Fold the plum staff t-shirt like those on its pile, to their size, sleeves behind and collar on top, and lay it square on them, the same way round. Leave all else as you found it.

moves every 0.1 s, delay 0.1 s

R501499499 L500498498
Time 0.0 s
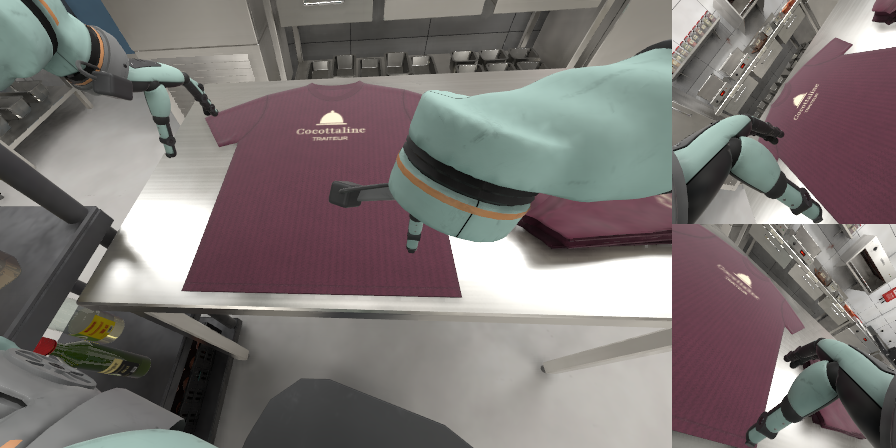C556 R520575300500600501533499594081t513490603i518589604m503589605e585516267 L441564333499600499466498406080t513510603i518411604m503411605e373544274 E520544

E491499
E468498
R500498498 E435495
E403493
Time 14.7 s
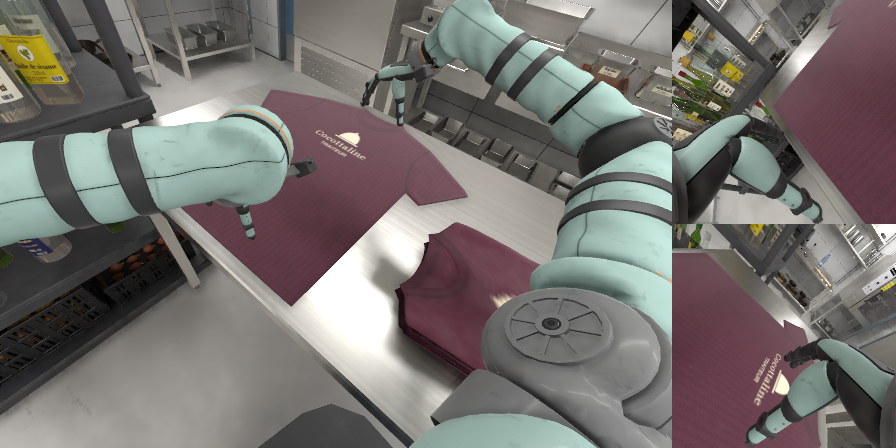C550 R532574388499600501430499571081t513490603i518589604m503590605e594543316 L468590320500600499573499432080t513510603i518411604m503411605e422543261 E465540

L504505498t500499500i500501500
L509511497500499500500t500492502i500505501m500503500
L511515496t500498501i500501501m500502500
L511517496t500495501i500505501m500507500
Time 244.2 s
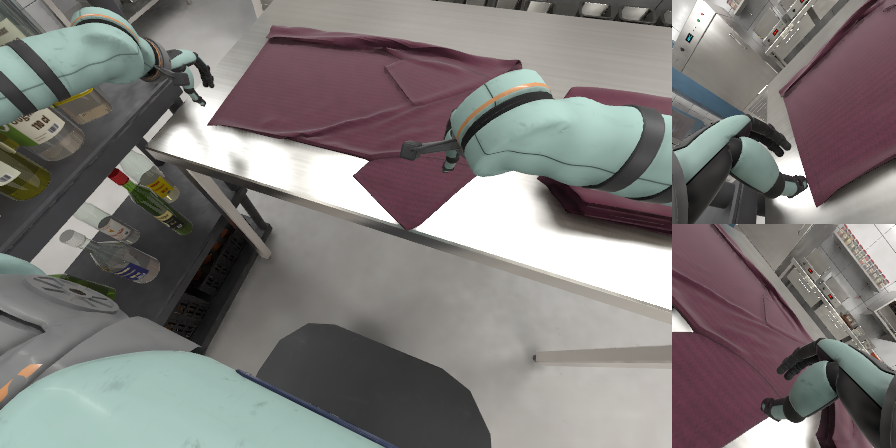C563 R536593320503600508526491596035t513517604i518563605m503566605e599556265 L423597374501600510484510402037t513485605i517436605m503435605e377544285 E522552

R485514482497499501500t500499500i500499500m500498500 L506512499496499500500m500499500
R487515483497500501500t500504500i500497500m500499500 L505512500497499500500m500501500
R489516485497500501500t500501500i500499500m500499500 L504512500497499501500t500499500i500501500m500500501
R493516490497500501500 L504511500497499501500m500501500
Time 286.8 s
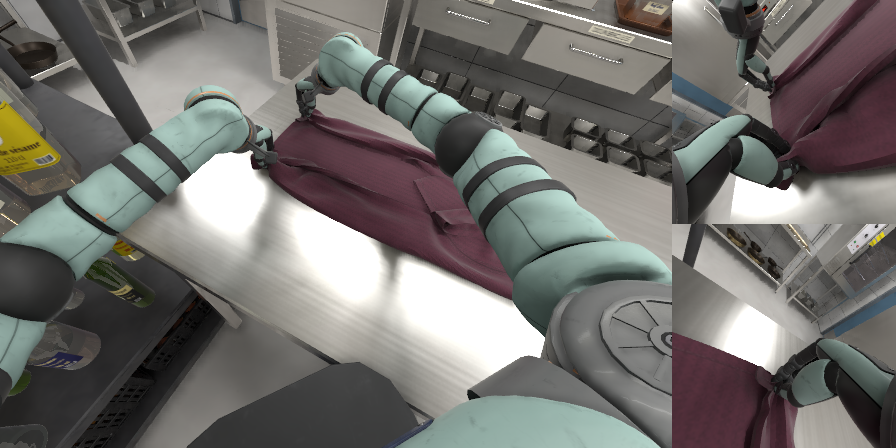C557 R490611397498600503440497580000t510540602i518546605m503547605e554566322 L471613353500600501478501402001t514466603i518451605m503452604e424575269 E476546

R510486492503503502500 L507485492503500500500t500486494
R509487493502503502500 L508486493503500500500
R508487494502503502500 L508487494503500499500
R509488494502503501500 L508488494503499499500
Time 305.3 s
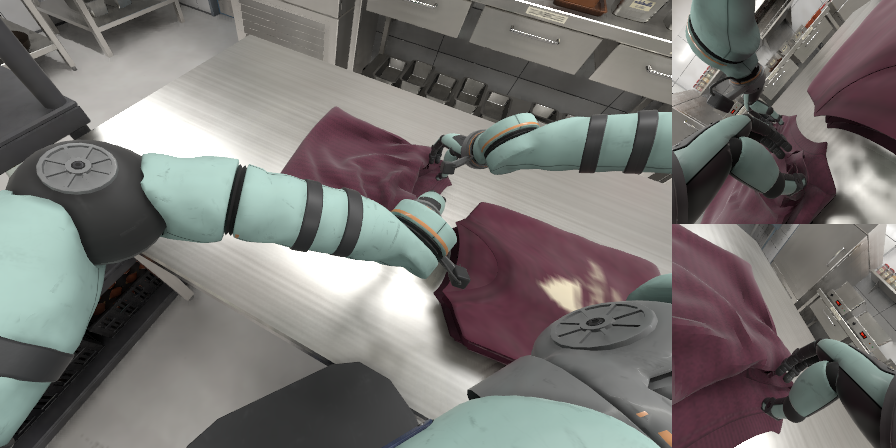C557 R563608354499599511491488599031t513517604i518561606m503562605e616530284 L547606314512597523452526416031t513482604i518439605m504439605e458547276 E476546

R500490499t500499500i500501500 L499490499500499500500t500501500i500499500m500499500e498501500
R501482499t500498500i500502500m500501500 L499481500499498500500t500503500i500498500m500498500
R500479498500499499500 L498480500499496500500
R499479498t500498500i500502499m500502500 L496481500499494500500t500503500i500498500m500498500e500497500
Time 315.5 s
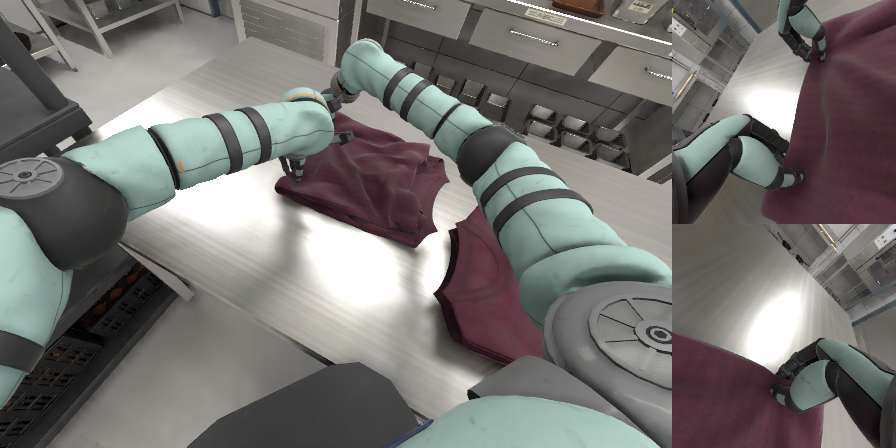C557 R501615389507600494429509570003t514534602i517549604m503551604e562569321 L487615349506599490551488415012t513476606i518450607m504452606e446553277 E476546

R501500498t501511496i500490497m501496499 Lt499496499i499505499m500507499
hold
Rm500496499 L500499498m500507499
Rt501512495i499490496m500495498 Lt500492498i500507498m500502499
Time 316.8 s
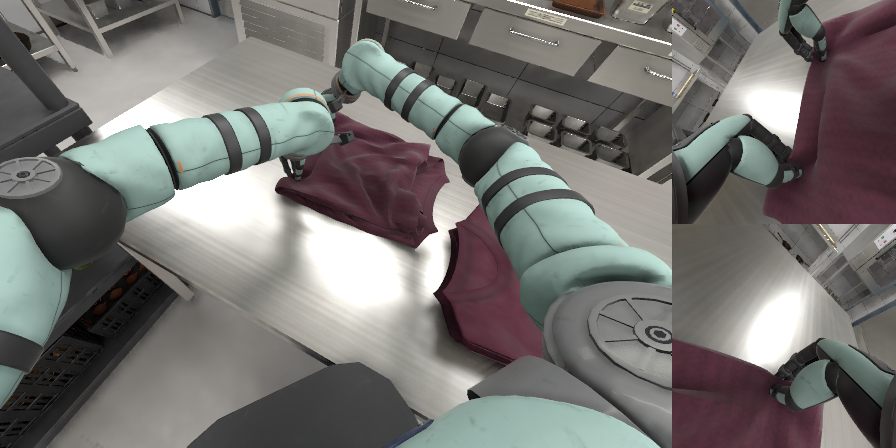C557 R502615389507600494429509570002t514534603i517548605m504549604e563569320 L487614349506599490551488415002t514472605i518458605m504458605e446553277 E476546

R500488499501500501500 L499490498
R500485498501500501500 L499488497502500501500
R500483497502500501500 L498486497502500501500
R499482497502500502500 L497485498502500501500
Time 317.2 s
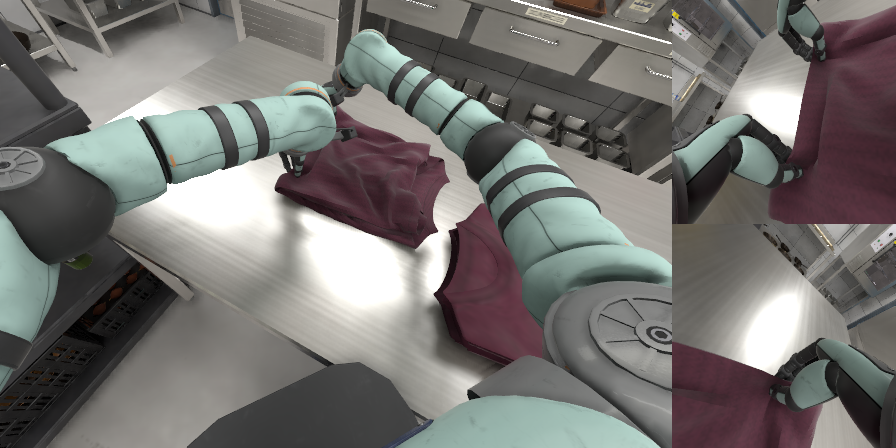C557 R502610389506600495429507570002t514534603i517548605m504549604e564568320 L487611349505600492551491414002t514472605i518458605m504458605e445551277 E476546

R498481498502500502500 L498484498502500501500
R498481500 L498483499502500501500
R498482500501500501500 L497483499502500502500
R498483499502500502500 L496484498
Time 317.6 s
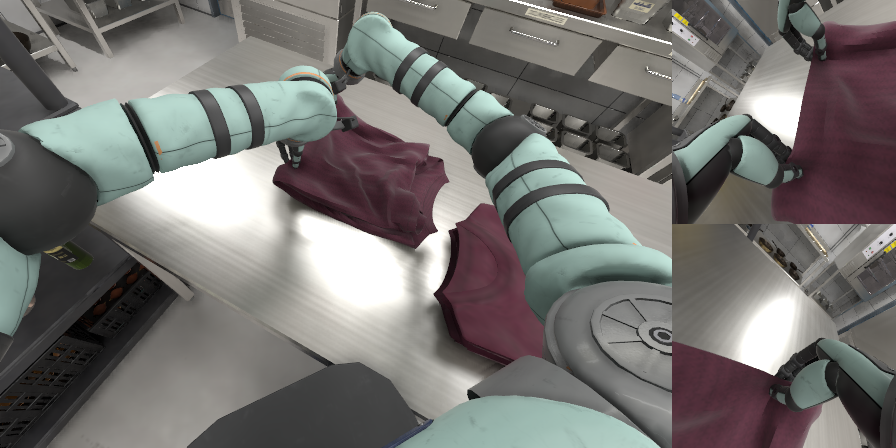C557 R501602389503600497429504570002t514534603i517548605m504549604e566565321 L486604349503600495551494414002t514472605i518458605m504458605e443547277 E476546

R498483499502500502500 L497484498502501501500
R498485499 L497485498
R498487499501500501500 L497486498501500501500
R498489499502500501500 L498489499501500501500
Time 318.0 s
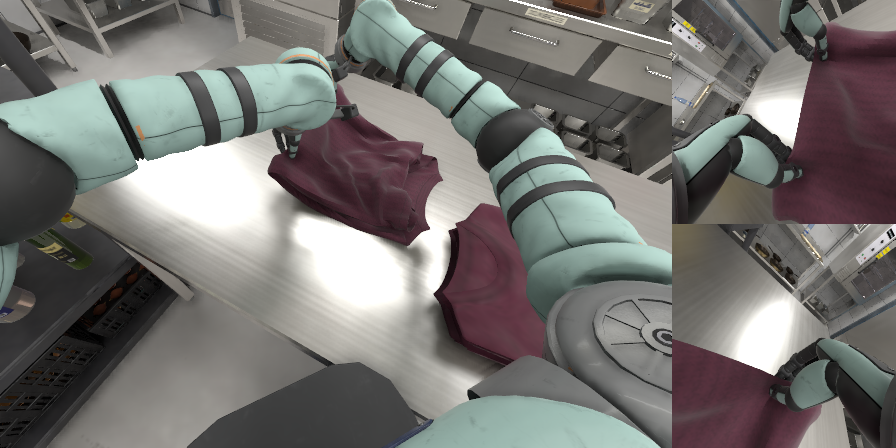C557 R500596389501600499429501570002t514534603i517548605m504549604e566563321 L485598349501600497550497414002t514472605i518458605m504458605e441543277 E476546

R499492499501500501500 L499493499
hold
L499498498
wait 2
R499494498 L499494498501500500500
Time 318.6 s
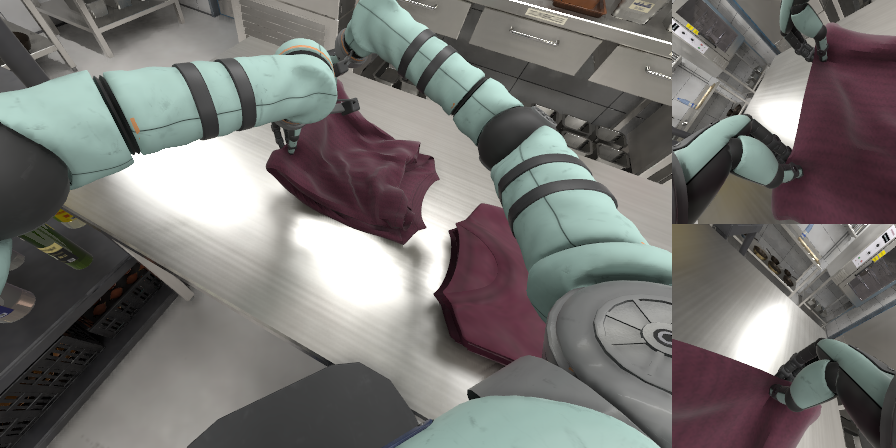C557 R500594389500600500429499570002t514534603i517548605m504549604e567562321 L485596349500600498550498414002t514472605i518458605m504458605e441542277 E476546

R498490498501500500500 L498489499
R498486499502500501500 L497486500501499500500
R497484499 L497485499502499501500
R497483499501500501500 L498484499
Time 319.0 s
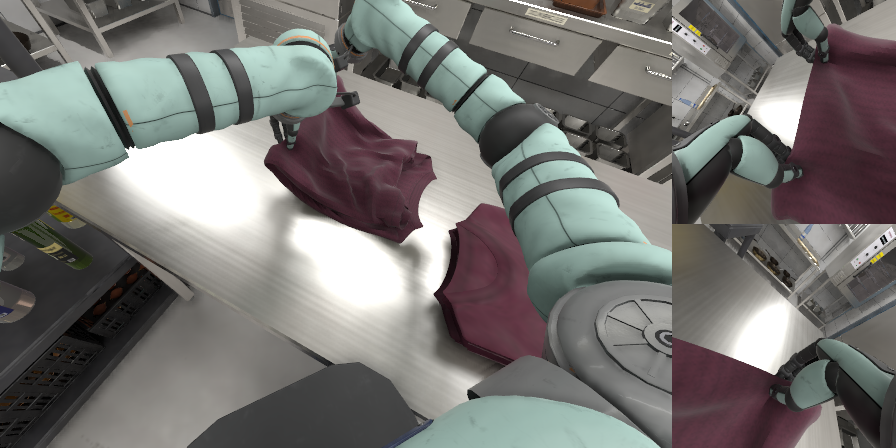C557 R499591389499600502429498570002t514534603i517548605m504549604e567561321 L484593350500600499551499414002t514472605i518458605m504458605e441540277 E476546

R497483500501499501500 L497483499501500500500
R497483500501499501500 L497483499502500500500
R497482499502500501500 L497483499502500501500
R497481500502500501500 L497482499502499501500
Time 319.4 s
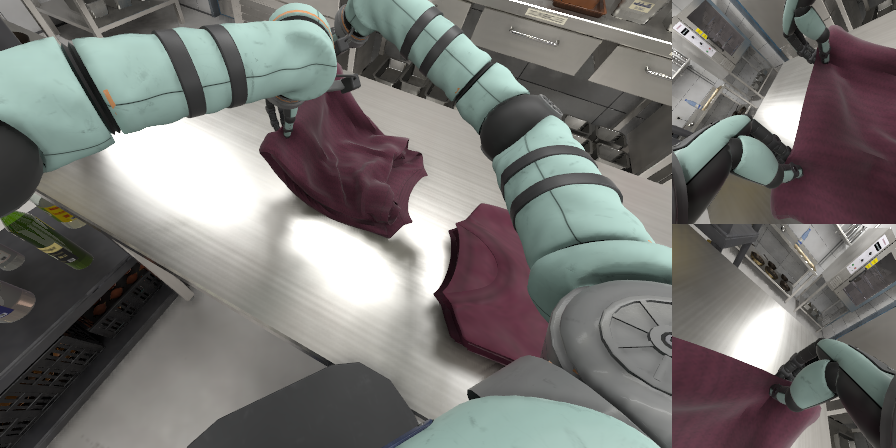C557 R498584390497600503428496570002t514534603i517548605m504549604e566558322 L483586350499600502551502414002t514472605i518458605m504458605e440537276 E476546

R497480500501500502500 L497481499502499501500
R497480499501500502500 L497479499502500501500
R496479499502499501500 L496479499502500501500
R496478500502499501500 L496479499e502489498
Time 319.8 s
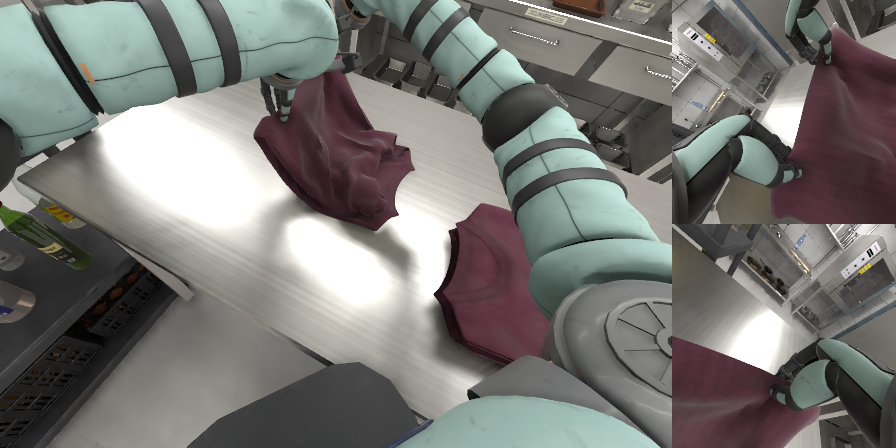C557 R497576391495600505429493570002t513534603i517548605m504549604e565554322 L482578351498600504552505415002t514472605i518458605m504458605e439532276 E476546

R496478500502500502500 L496478499502499501500
R496477499502500502500 L496477499502499502500
R496477500 L496477499502500502500
R495476501502499501500 L496478499502500501500
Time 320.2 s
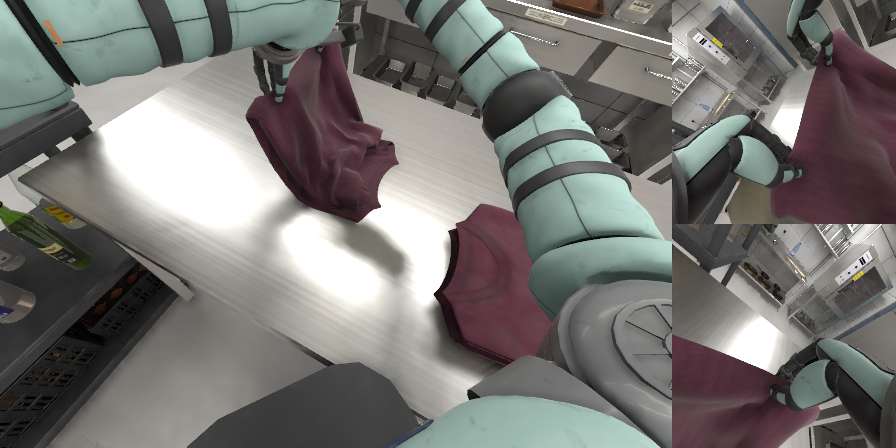C557 R495567391493599507428490569002t514534603i517548605m504549604e563551323 L480569352496600507553508415002t514472605i518458605m504458605e440527275 E476546

R495476501502499502500 L495478500502499501500
R496476500502500502500 L495477500502499501500
R496476500502500502500 L496477499502500501500
R495476499502500501500 L496477499502500501500
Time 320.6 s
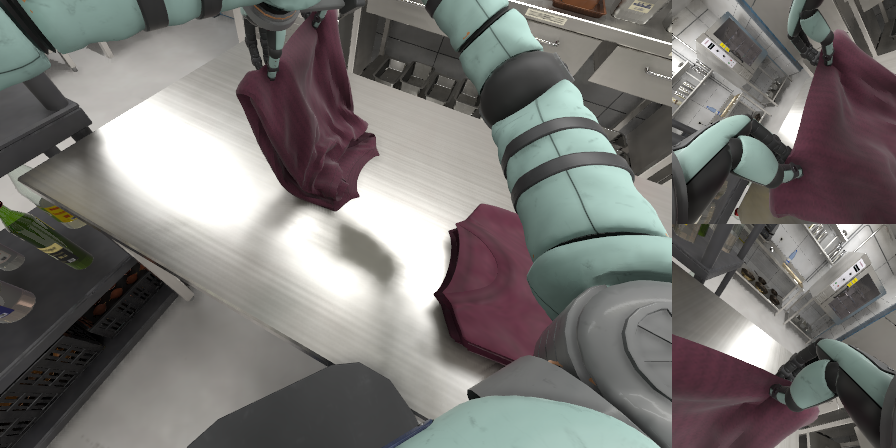C557 R493557393490599509428486568002t514534603i517548605m504549604e560546323 L478560353494599509553511416002t514472605i518458605m504458605e440523274 E476546

R495477499502500501500 L496478500502499501500
R495477499502499502500 L496478499502499501500
R496478500502499502500 L495478498502500501500
R497478500502500501500 L496478498502500502500
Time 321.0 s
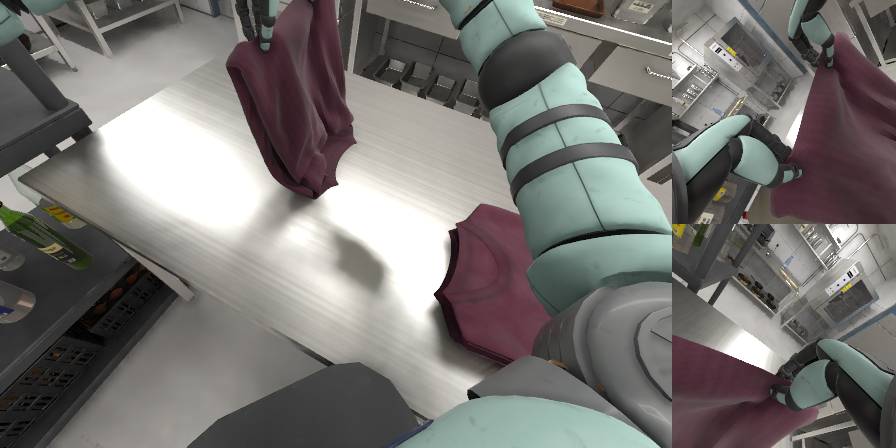C557 R491548393487599512428483567002t513534603i517548605m504549604e556541323 L477551354492599512554514417002t514472605i518458605m504458605e441519272 E476546

R496478499502500501500 L496479499502499502500
R497480499502500501500 L496479499502499501500
R498481499502500501500 L495479499502500501500
R497480499502500502500 L495481500502500501500
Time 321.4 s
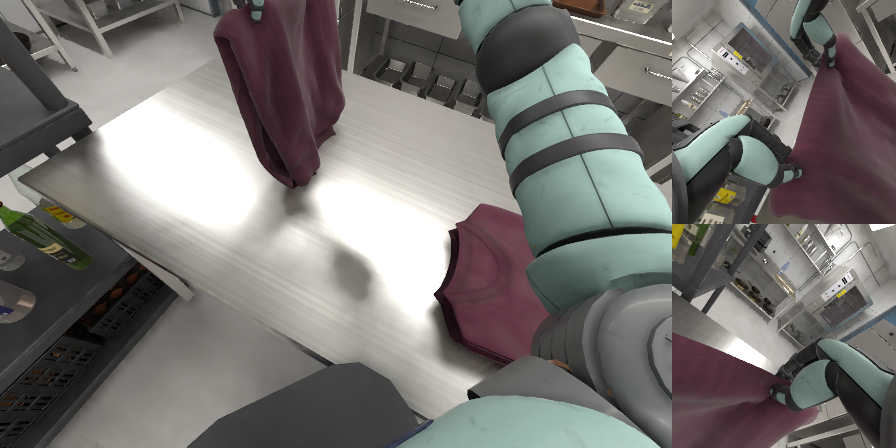C557 R489539394486598514428480566002t514534603i517548605m504549604e552536323 L475542354490598514554518418002t514472605i518458605m504458605e443515271 E476546

R496481499 L495482500502500501500
R496483499501499501500 L496484499502500501500
R497484499 L496485499
R498485499502500501500 L497485499502500501500
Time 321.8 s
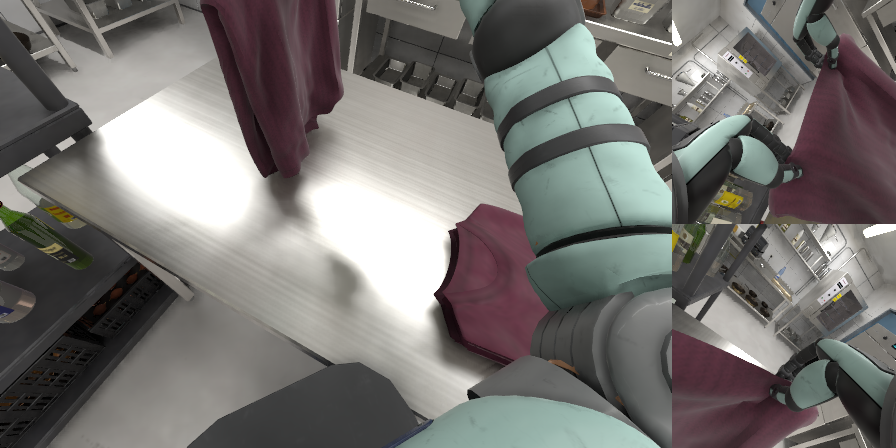C557 R488532395483597515428477565002t514534603i517548605m504549604e548530322 L473535355489598517554520418002t514472605i518458605m504458605e444513270 E476546

R498485498 L498486499
R498485498501500501500 L498487498
R498487498 L498488498501499500500
R498492497501500500500
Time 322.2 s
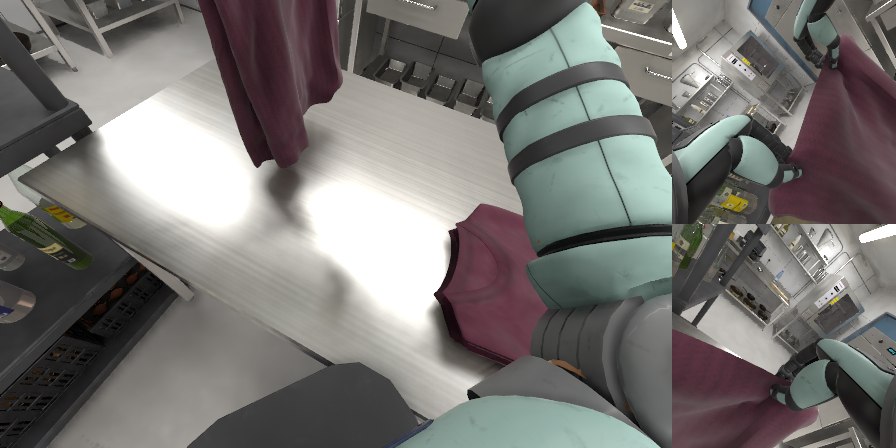C557 R487526395482597516428476565002t514534603i517548605m504549604e545526320 L472529356488598518554522419002t514472605i518458605m504458605e446511269 E476546

hold
L499498498
hold
L499498497
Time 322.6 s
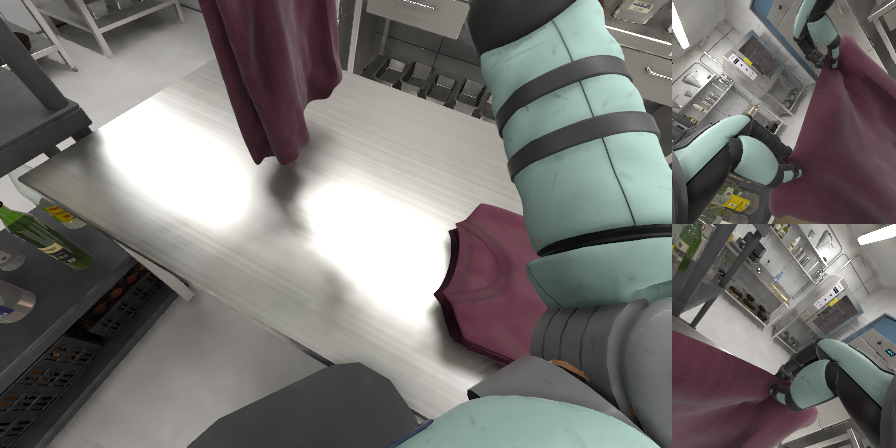C557 R487524395482597517428475565002t514534603i517549605m504549604e544525320 L472528356488597519555522419002t514472605i518458605m504457606e448511269 E476546

R500498497
hold
hold
L499498496
hold
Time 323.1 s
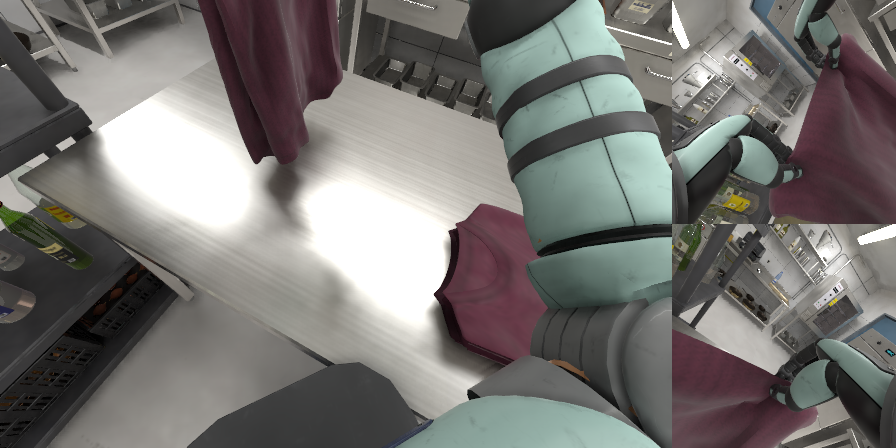C557 R487524395482597517428475565002t514534603i517549605m504549604e544524320 L472528356488597519555523419002t514472605i518458605m504457606e447511269 E476546

hold
hold
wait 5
B498499500
B493497500
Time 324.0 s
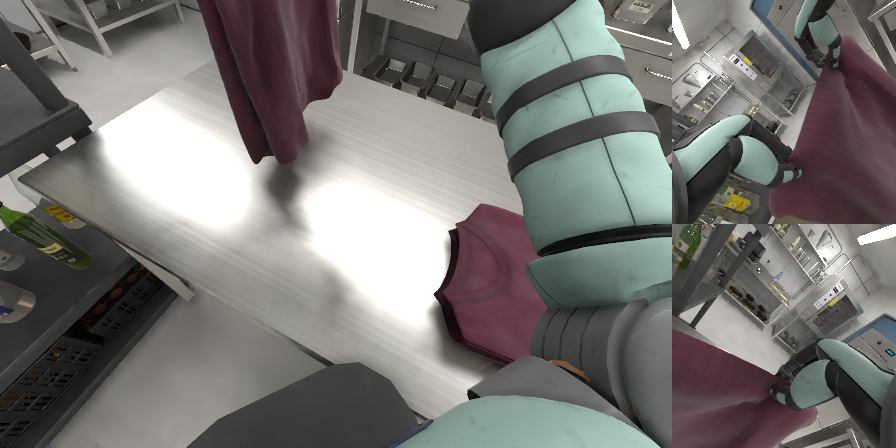C557 R487524395482597517428475565002t514534603i517549605m504549604e544524320 L472528356488597519555522419002t514472605i518458605m504458605e447511269 E476546

L500498497 B486494500
B477490500
B469487501
B462484501
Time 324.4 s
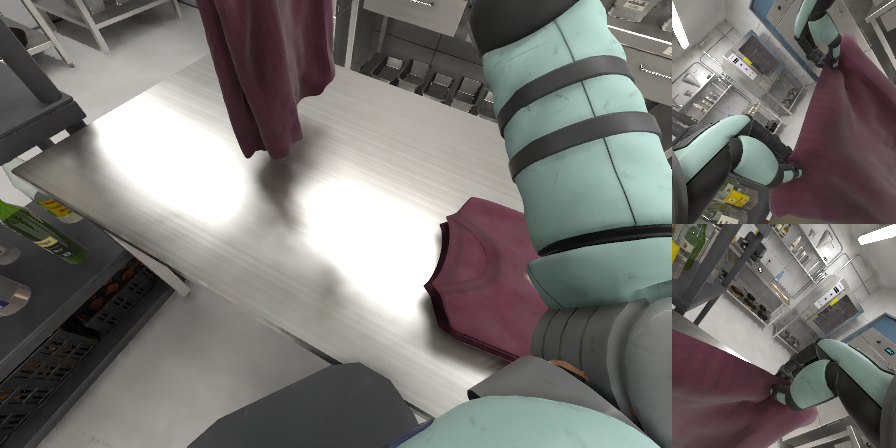C558 R487524395482597517428476565002t514534603i517549605m504549604e544524320 L472528355488598519555522419002t514472605i518458605m504458605e447510269 E476546

B455481500
B450479501
B445477501
B441475501
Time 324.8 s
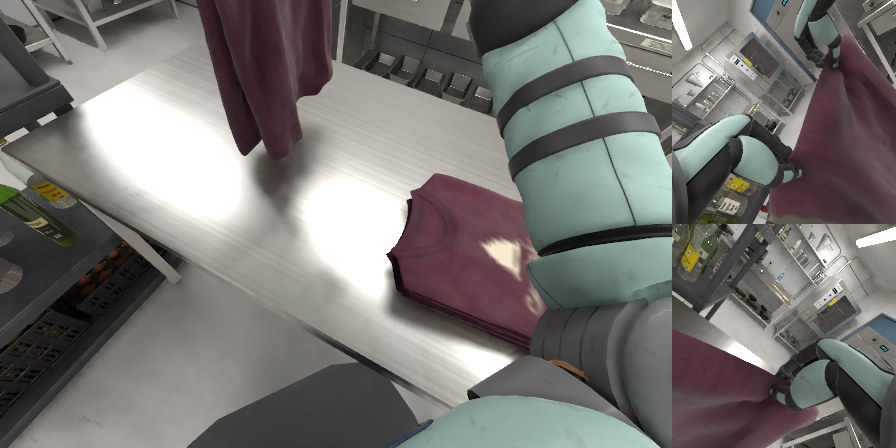C557 R487524395482597517428475565002t514534603i517549605m504549604e542525322 L472527356488597519555523419002t514472605i518458605m504458605e445511271 E476546

B439474501
B438473501
B437473501
B438474501
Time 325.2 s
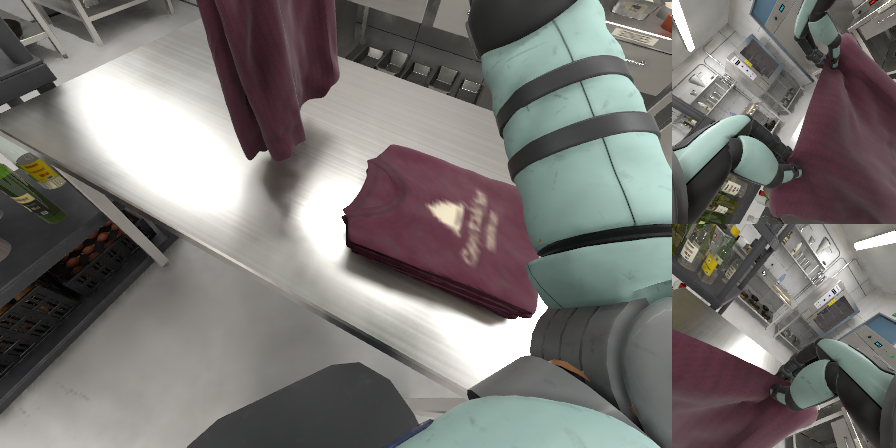C557 R487524395482597517428475565002t514534603i517549605m504549604e541525323 L472527356487597519555523419002t514472605i518458605m504458605e444511272 E476546

B440475500
B443476500
B447477501
B452479501
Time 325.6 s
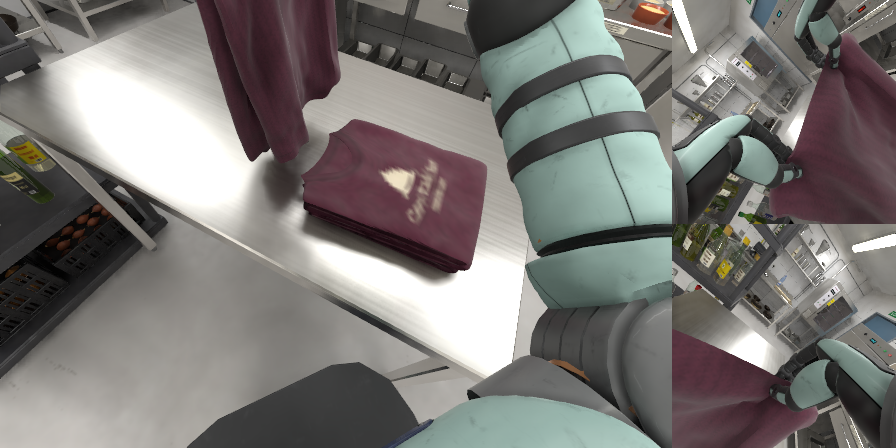C557 R487524396482597517428475565002t514534603i517549605m504549604e541525323 L472527356487597519555523419002t514472605i518458605m504458605e444511272 E476546

B458482501
B465485500
B472489500
B480492500
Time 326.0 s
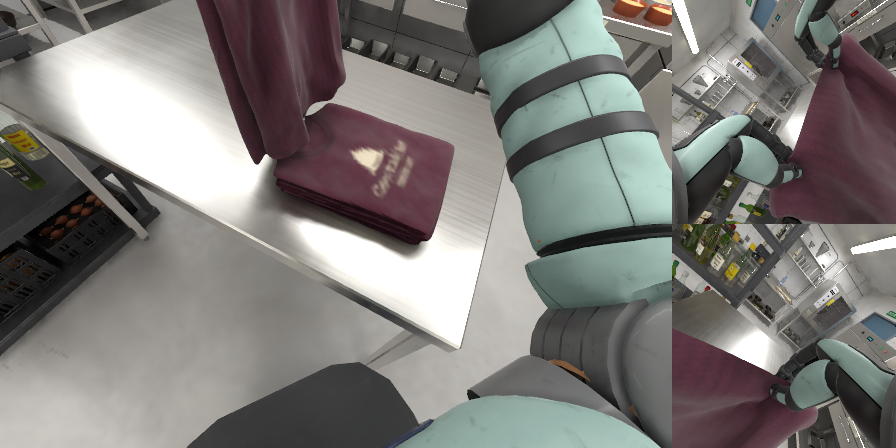C557 R486524396482597517428475565002t514534603i517549605m504549604e541525322 L471527356487597519555523419002t514472605i518458605m504458605e445511271 E476546

L497499498 B489495500
hold
hold
hold
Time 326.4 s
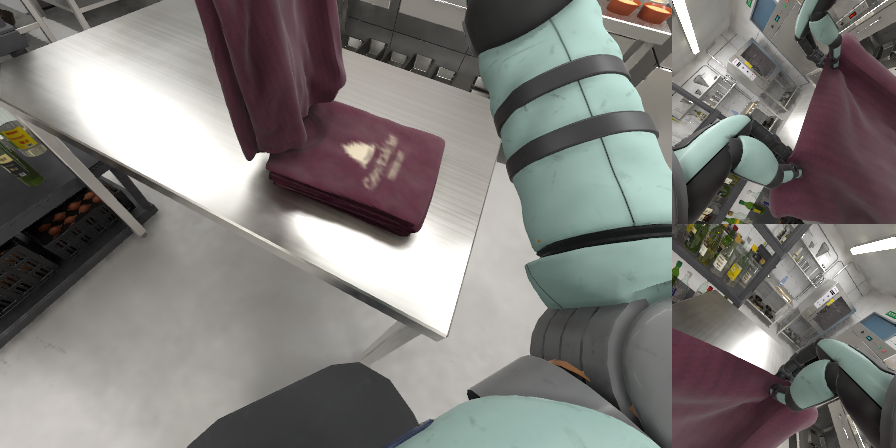C557 R486524396482597517428475565002t514534603i517549605m504549604e542524320 L471528356487597519555523419002t514472605i518458605m504458605e446511270 E476546

hold
hold
hold
hold
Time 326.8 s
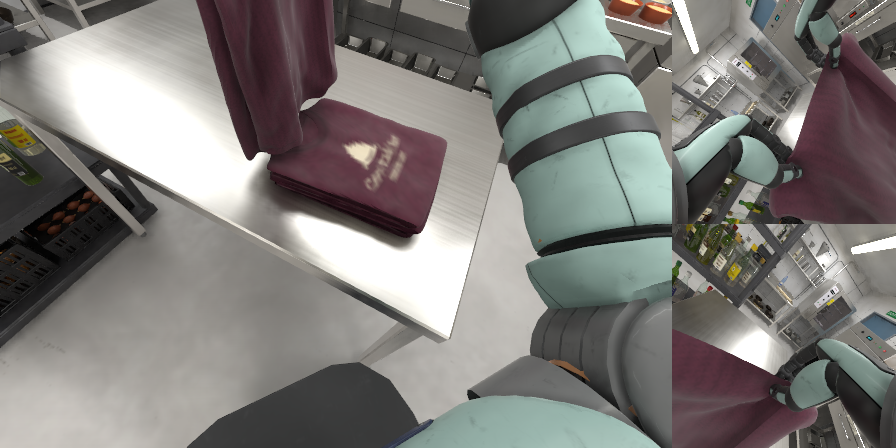C557 R487524395482597517428475565002t514534603i517549605m504549604e544525320 L472527356487597519555523419002t514472605i518458605m504458605e447511269 E476546

hold
hold
hold
hold
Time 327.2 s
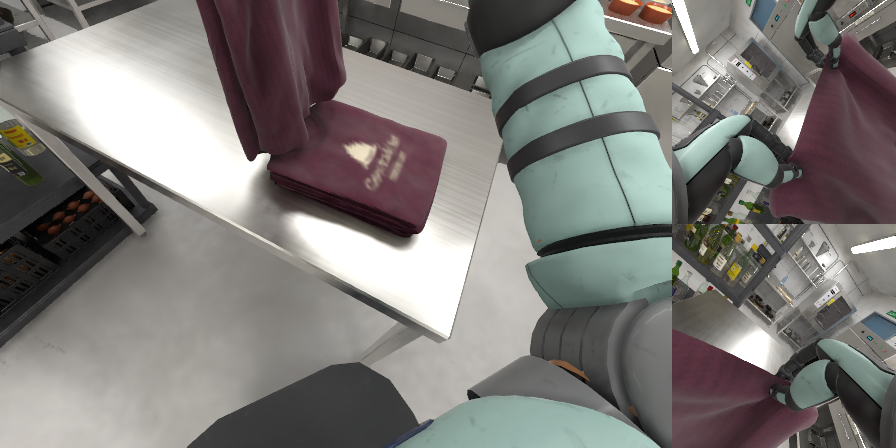C557 R487524395482597517428475565002t514534603i517549605m504549604e544524320 L472528356488597519555522419002t514472605i518458605m504458605e447511269 E476546

hold
hold
hold
hold
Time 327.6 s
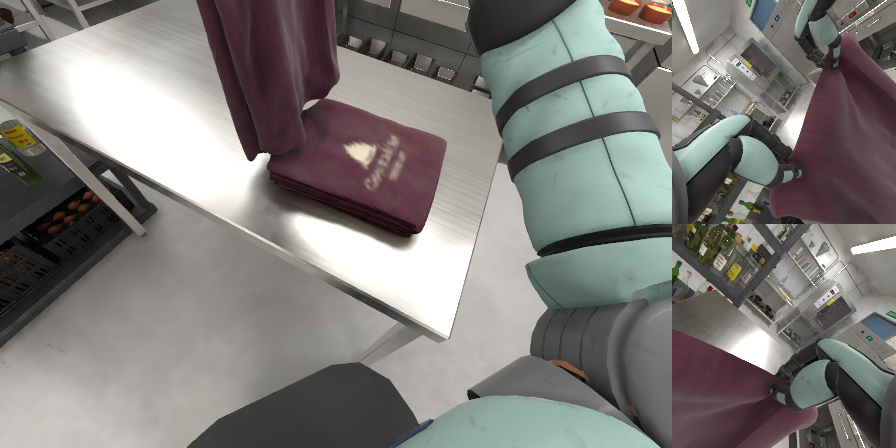C557 R487524395482597517428475565002t514534603i517549605m504549604e544524320 L472528356487597519555523419002t514472605i518458605m504458605e447511269 E476546

hold
hold
hold
hold
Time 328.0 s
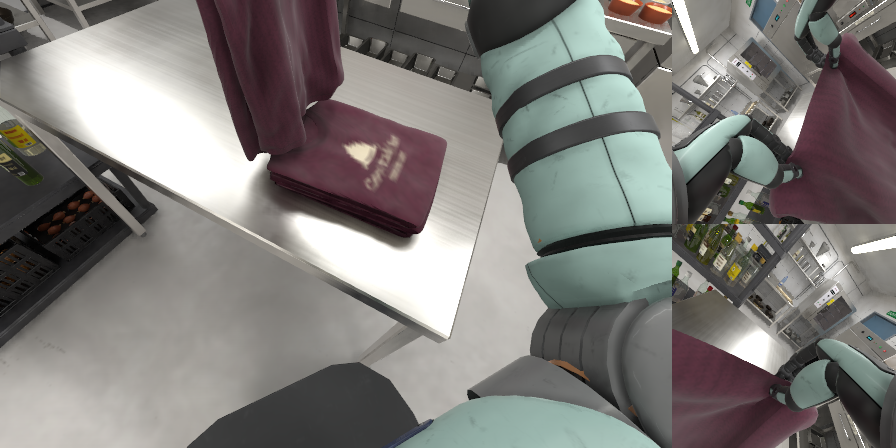C557 R487524395482597517428475565002t514534603i517549605m504549604e544524320 L472528356488597519555523419002t514472605i518458605m504458605e447511269 E476546

hold
hold
hold
hold
hold
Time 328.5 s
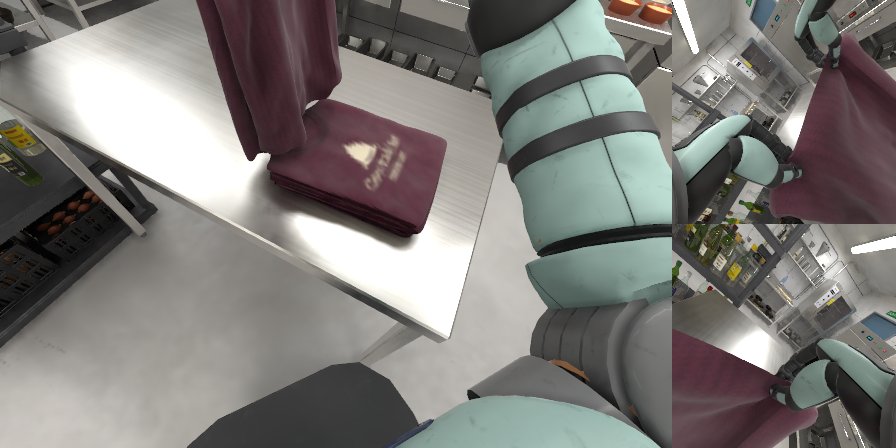C557 R487524395482597517428475565002t514534603i517549605m504549604e544524320 L472528356488597519555523419002t514472605i518458605m504458605e447511269 E476546

hold
hold
hold
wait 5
Le502507504
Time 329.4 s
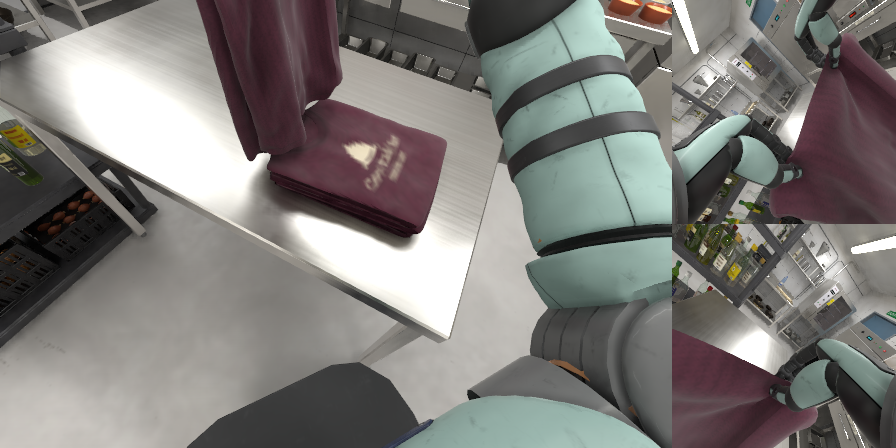C557 R487524395482597517428475565002t514534603i517549605m504549604e544524320 L472528356488597519555523419002t514472605i518458605m504458605e447511269 E476546

hold
R501499497 L500500497e500510504
R505501495 L504501496500502500500
R509503494 L508503495500504500500
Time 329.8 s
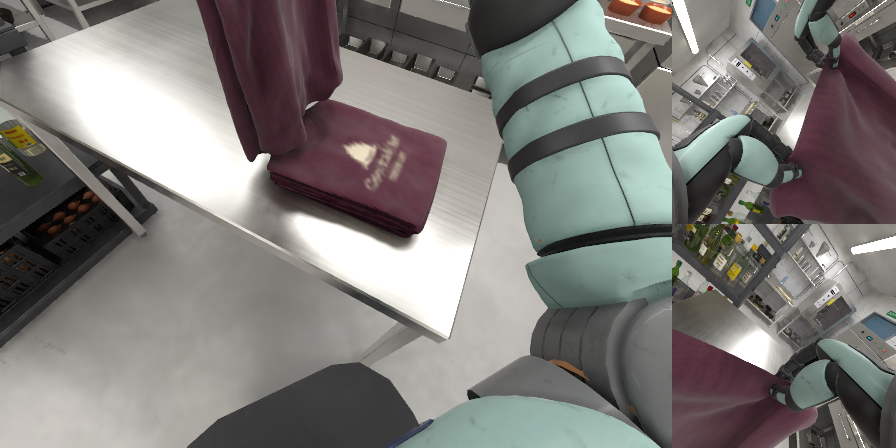C557 R487524395482597517428475565002t514534603i517549605m504549604e544525320 L472528356488597519554522419002t514472605i518458605m504458605e447513270 E476546

R511505494 L511504494500505500500
R511505493 L511504494500505500500
R512505493 L510504494500505500500
R512506493 L511505493500505500500
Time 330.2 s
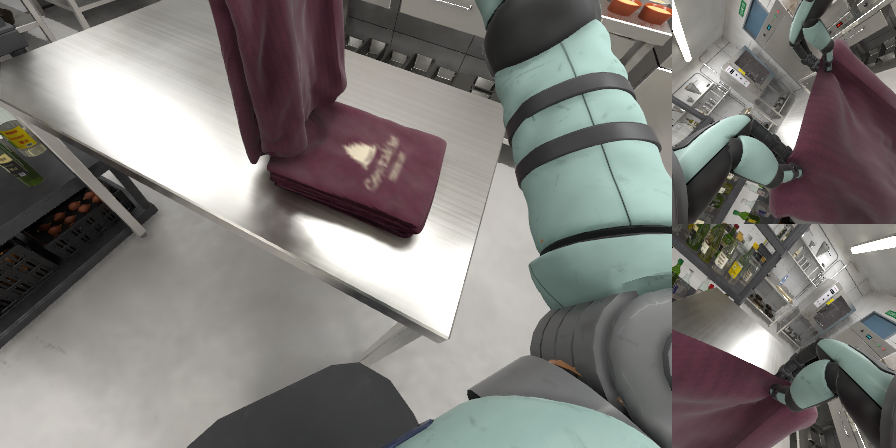C557 R492527393482597517428475565002t514534603i517549605m504549604e551530322 L477531354489597519548523415002t514472605i518458605m504458605e445515271 E476546

R513507492 L513506493500505500500
R515508492 L514507493500505500500
R516509493 L514508493500504500500
R515510493500501501500 L514508493500504500500
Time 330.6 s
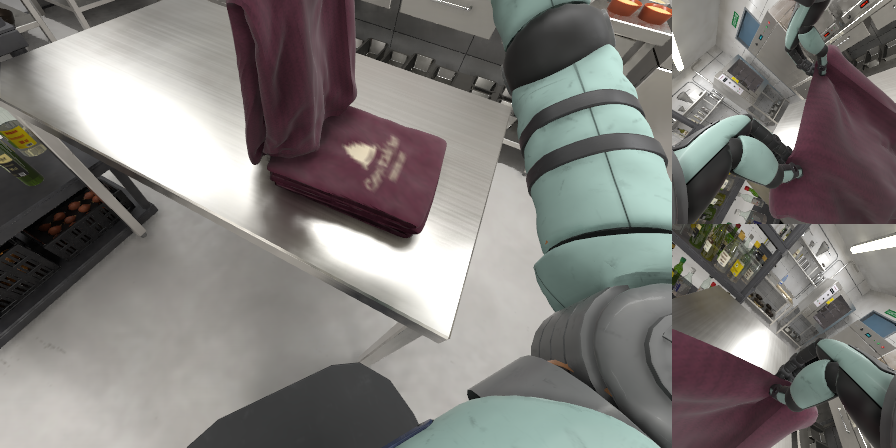C557 R497531391482597518428475565002t514534603i517549605m504549604e560535322 L483534353489597520542523412002t514472605i518458605m504458605e444516271 E476546

R515510493 L514509493500504499500
R516510493 L515510493501503499500
R516510493 L515511493501503500500
R516511493 L515511492500503500500
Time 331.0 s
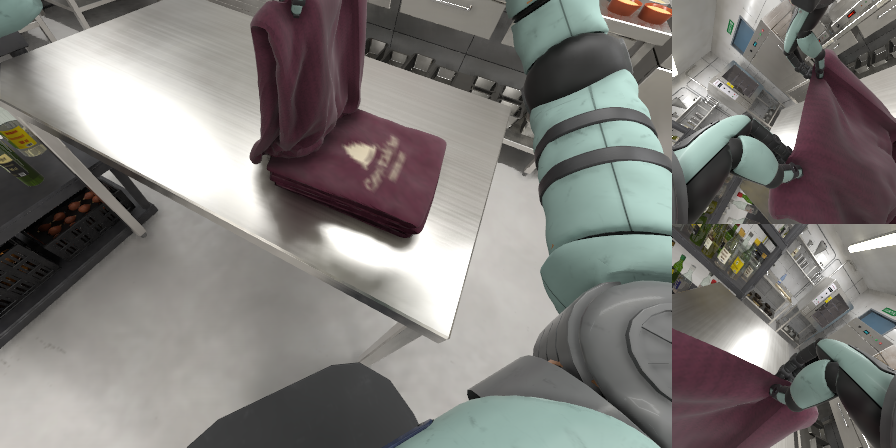C557 R505537389481597518429474565002t514534603i517549605m504549604e570540321 L490539350491597522537524410002t514472605i518458605m504458605e445518272 E476546

R516511492500499501500 L514510491500503500500
R515512492 L514510491501503500500
R514512492 L514511492501503500500
R514512492500500500500 L513511492
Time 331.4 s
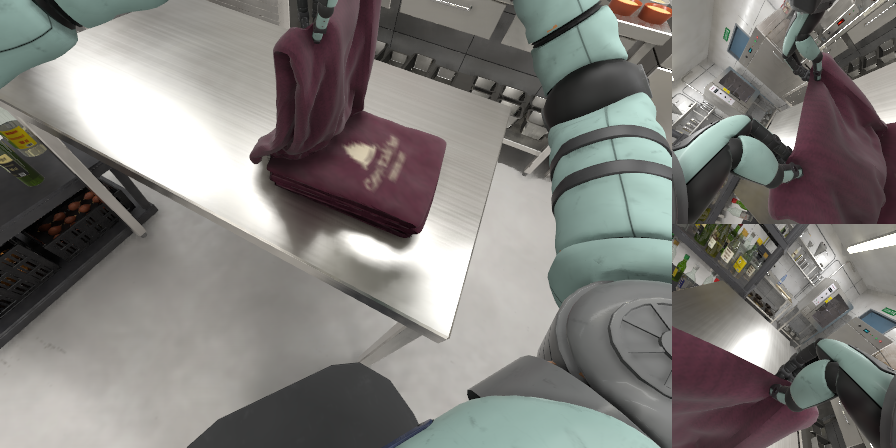C557 R512542386480596518429473565002t514534603i517549605m504549604e578544319 L497545348491597523533525409002t514472605i518458605m504458605e446521273 E476546

R514512493501500500500 L513511492501502500500
R514511494501500501500 L512511492501502500500
R513511494 L512511493501502500500
R511511494500500501500 L511510494
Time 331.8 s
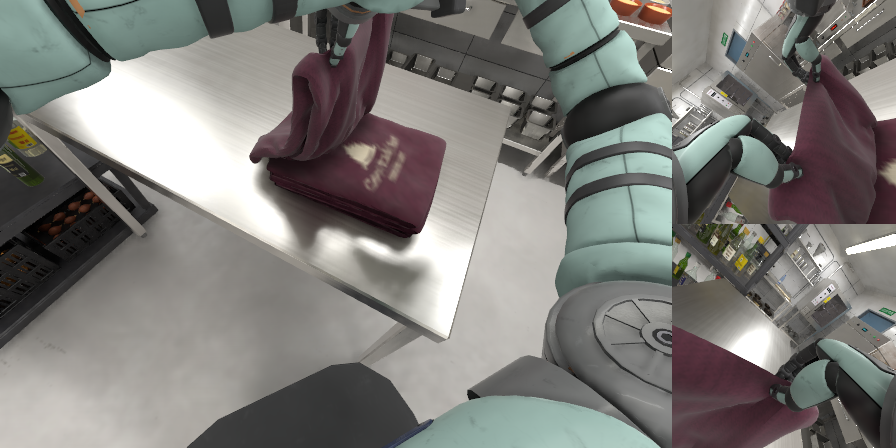C557 R518548384479596519429472564002t514534603i517549605m504549604e587548316 L503551345492597524530526408002t514472605i518458605m504458605e448523274 E476546

R511510494 L510510494501501500500
R511510494 L510510494
R510509495501500500500 L509509494501501500500
R508508496 L508508495
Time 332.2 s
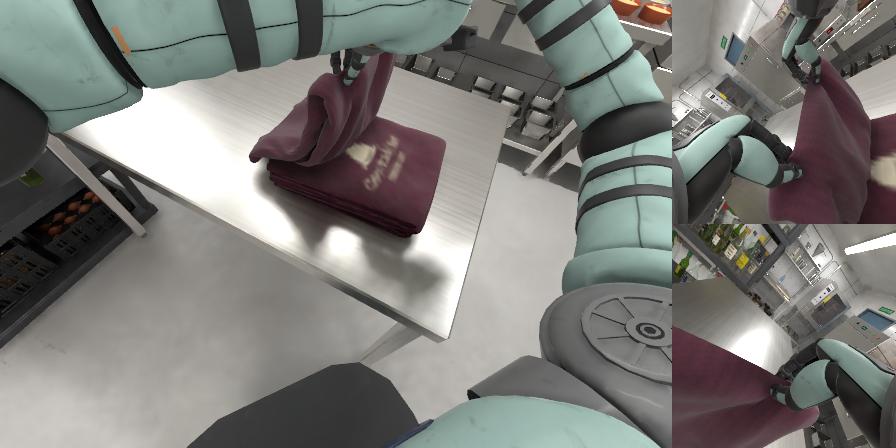C557 R523554382478596520429471564002t514534603i517549605m504549604e593551312 L508556343492596526529527408002t514472605i518458605m504458605e450525275 E476546

R507508496 L506507495
R506506496500500501500 L504505495
L502502496501500501500
hold
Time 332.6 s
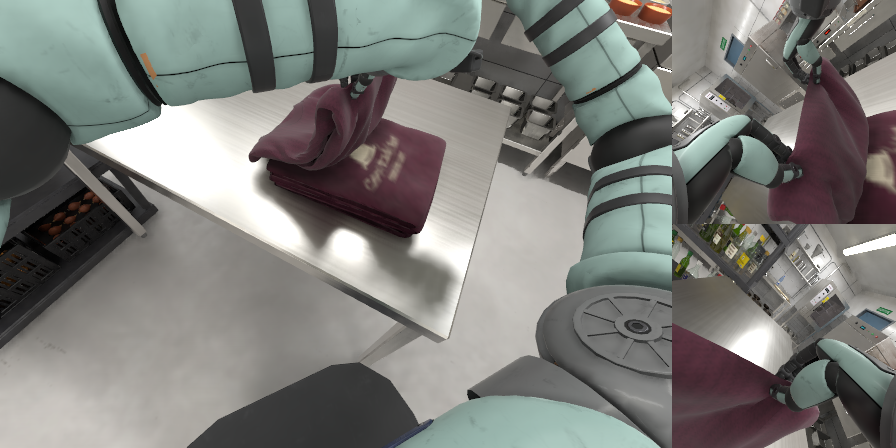C557 R526557381477595521430469564002t514534603i517549605m504549604e597553309 L510560342492596526528528408002t514472605i518458605m504458605e452527275 E476546

hold
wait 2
R500498499
L500498499
hold
